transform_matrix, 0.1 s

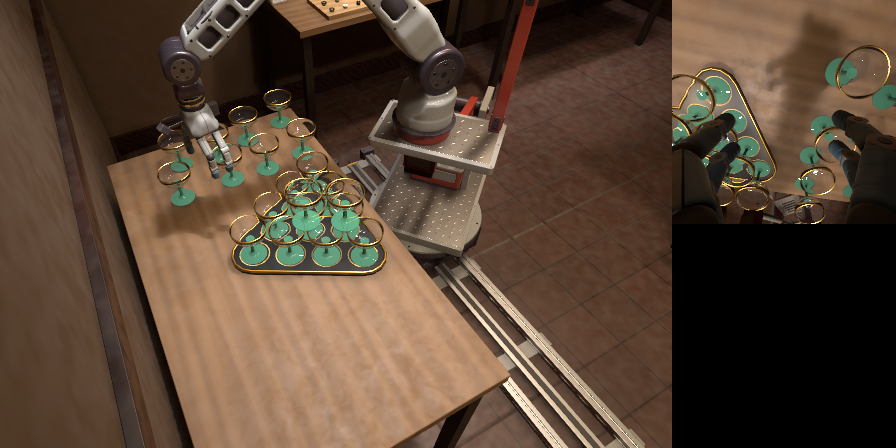R 707 -423 203, 0 1 -100, -44 -90 -1, 103, tips 19 -60 147, 18 59 147, -18 60 147, -18 -60 147. Base. Camera 1377 217 927, -61 -28 -75, -39 92 -2
matrix: 0.896 -0.445 -0.002 0.707 -0.445 -0.896 0.009 -0.423 -0.006 -0.007 -1.000 0.203; gripper: 0.103; thumb: 0.019 -0.060 0.147; index: 0.018 0.059 0.147; middle: -0.018 0.060 0.147; ring: -0.018 -0.060 0.147
base: 0.000 0.000 0.000

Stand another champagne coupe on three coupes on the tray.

matrix: 0.949 -0.316 0.001 0.703 -0.316 -0.949 0.001 -0.474 0.000 -0.001 -1.000 0.193; index: 0.018 0.060 0.147; middle: -0.018 0.059 0.147; ring: -0.018 -0.059 0.147
